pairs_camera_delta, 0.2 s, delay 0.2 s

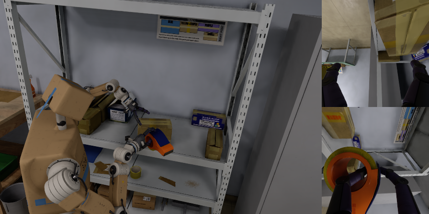R -39 141 1252, 59 -35 73, 9 -87 -49, 20, tips 0 -22 146, 0 14 146. L -106 79 1555, 68 72 11, 25 -37 89, 126, tips 0 90 137, 0 -89 137. Base. Camera 976, 7 -90 -43

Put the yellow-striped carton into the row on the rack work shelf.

R: position x=+0 y=+0 z=+0 rotation rx=+0.0 ry=+0.1 rz=-0.1 grip=-15 thumb thumb_x=+0 thumb_y=+29 thumb_z=-14 index index_x=+0 index_y=-37 index_z=-21 | L: position x=-13 y=-20 z=+63 rotation rx=+3.1 ry=-14.9 rz=-3.1 thumb thumb_x=+0 thumb_y=+0 thumb_z=+0 index index_x=+0 index_y=-1 index_z=-1 | base forward=+0 left=+0 turn_left=+0.0
